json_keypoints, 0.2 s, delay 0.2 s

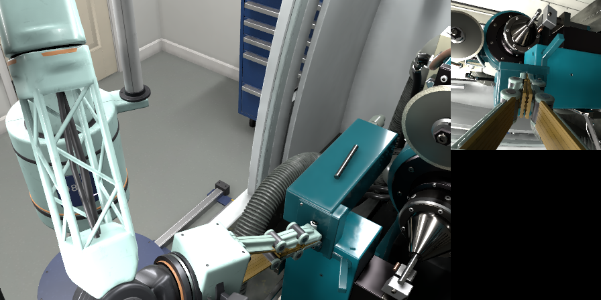R 737 332 1166, -22 95 -24, 7 -23 -97, 0. Base. Camera 1173 15 1777, -72 29 -63, 37 93 0
{"arm": {"points": [763.2, 218.8, 1195.0, 736.2, 334.5, 1175.5, 737.6, 329.8, 1156.1]}, "base": [0.0, 0.0, 0.000]}

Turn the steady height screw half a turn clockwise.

{"arm": {"points": [728.1, 223.7, 1195.9, 727.6, 342.4, 1175.5, 727.6, 337.4, 1156.2]}, "base": [-0.1, 0.3, 0.002]}
